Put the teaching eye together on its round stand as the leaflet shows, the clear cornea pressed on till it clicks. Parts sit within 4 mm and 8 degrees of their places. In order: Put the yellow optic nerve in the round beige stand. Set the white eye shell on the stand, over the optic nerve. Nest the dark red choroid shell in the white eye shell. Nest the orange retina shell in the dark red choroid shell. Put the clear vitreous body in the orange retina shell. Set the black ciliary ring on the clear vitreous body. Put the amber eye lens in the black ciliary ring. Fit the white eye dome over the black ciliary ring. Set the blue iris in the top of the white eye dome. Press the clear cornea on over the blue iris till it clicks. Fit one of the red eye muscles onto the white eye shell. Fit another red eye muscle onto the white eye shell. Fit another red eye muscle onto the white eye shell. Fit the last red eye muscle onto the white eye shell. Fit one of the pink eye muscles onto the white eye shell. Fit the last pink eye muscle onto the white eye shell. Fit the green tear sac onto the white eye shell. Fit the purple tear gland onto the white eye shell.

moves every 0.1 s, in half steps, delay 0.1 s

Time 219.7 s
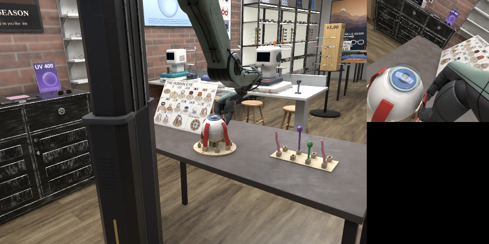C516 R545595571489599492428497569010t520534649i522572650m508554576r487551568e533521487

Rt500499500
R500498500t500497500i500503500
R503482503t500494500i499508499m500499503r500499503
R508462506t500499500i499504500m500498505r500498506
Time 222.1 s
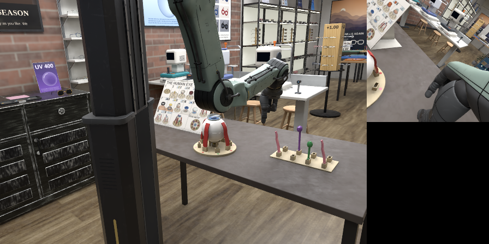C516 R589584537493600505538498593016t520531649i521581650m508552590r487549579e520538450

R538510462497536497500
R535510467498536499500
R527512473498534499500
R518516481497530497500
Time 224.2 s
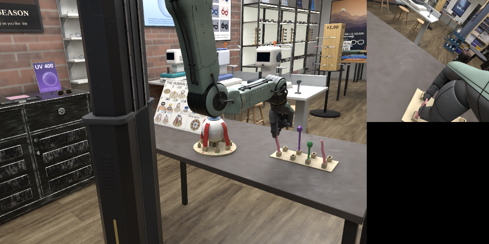C516 R598598528497600504568499574003t519539649i522569651m508552590r487549579e516540446

Rt501503499i501495498m500500499
Rt501509497i501490496m500500497r500500497
Rt501515495i502486494m500500496r500500496
R500496500m500500496
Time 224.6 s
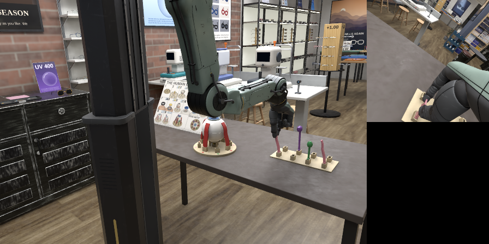C516 R598598528497600504568499574001t520540649i522567650m508552588r487549578e516540446

R498482499t502516495i503485494m500500496r500500497
R498466499m500500496r500500497
R500462500m500500496r500500497
R500466502i502485495m500500496r500501497
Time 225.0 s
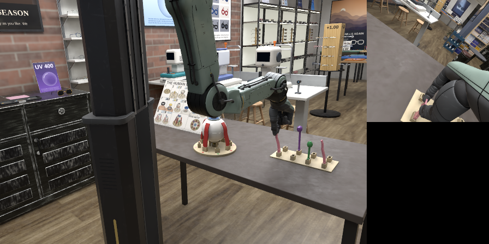C516 R597593528497600505568499574000t519540648i523566650m508552583r487549573e516540446

R500480500m500500496r500501497
R500494500
Rm500501497r500501497
hold
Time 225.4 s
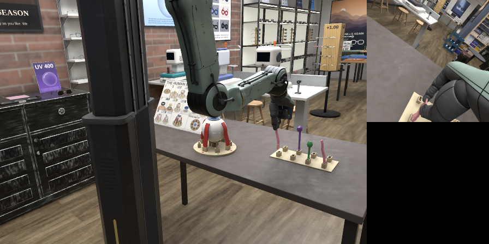C516 R597590528497600504568499574000t519541648i522567651m508553578r487550570e516540446

hold
Rt503515496m500501499r500501499 B496500498
B488500493
B480500488
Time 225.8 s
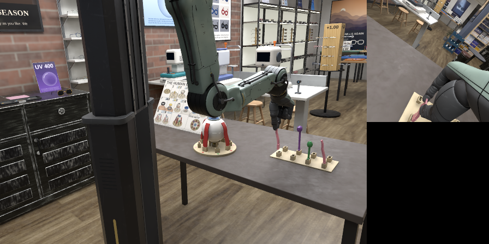C516 R597590528497600504568499573001t519541648i522567651m508554576r487551568e514540447

B472500484
B465501480
R498498499 B458501475
B453501473
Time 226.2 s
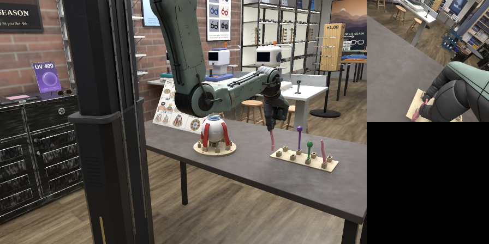C516 R588590524497600504572499569001t519541648i522567651m508554576r487551568e499540448

B448501471
B444502468
B441502466
Rt504515495 B439502467
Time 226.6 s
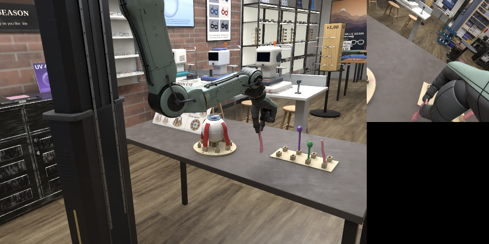C516 R573590520498600505578499562001t519541648i522567651m508554576r487551568e477540453

R500500500 B439502467
B440502466
B442502467
B445502469
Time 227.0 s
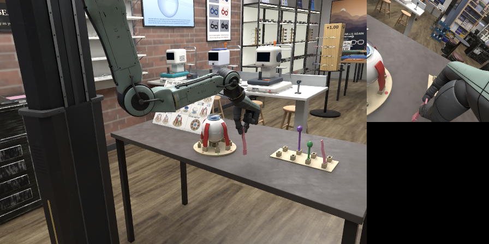C516 R555589517498600505584499554001t520541648i522567651m508554576r487551568e452540460

B449501472
B454501475
B460501477
B467501481
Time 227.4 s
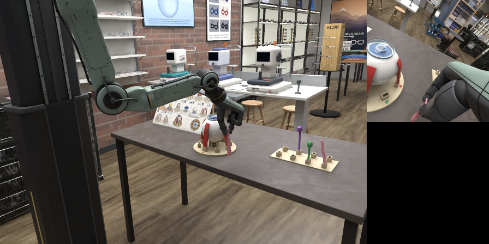C516 R540589516499600505589499546001t520541648i522567651m508554576r487551568e434540468

R502500501 B474501486
B482500491
B490500496
R503502497
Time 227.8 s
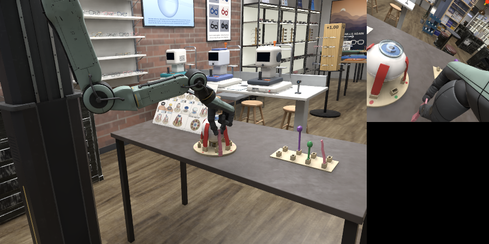C516 R533589517499600505590499543001t520541648i522567651m508554576r487551568e427540472

hold
hold
hold
hold
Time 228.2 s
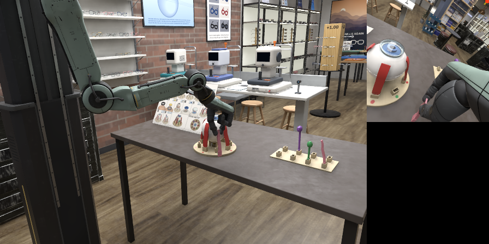C516 R533590516499600505590499543001t520541648i522567651m508554576r487551568e427540472

R493494506500512500500
R488490509500524500500
R483490514500530500500
R481492517500534500500
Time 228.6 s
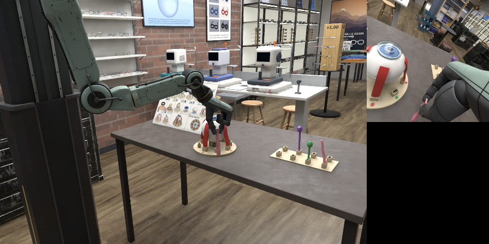C516 R531588518499600505595499531001t520541648i522567651m508554576r487551568e424540472

R478494520500536500500
R476496520500536498500
R476496522500534498500
R477496524500534500500
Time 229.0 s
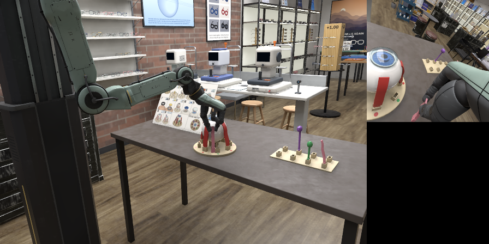C516 R526587522502600505600498504001t520541648i522567651m508554576r487551568e420541473

R475496526500536500500
R476496528502536500500
R478494530502536500500
R479494532500536500500
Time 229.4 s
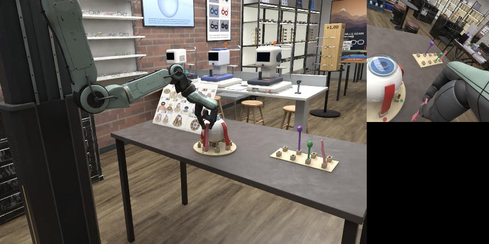C516 R521586528504600506597497476001t520541648i522567651m508554576r487551568e421540476

R479496532500536500500
R479498534502536500500
R480496538502534500500
R482494539500534500500
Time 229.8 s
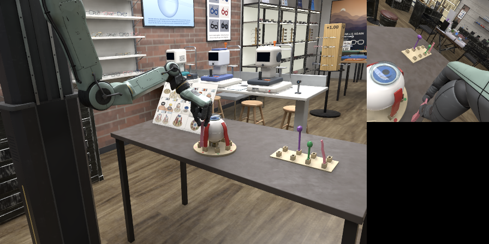C516 R516585535507600505587497450001t520541648i522567651m508554576r487551568e425539483

R486496538500536500500
R488498538502536500500
R493498539502536500500
R495498538502536500500
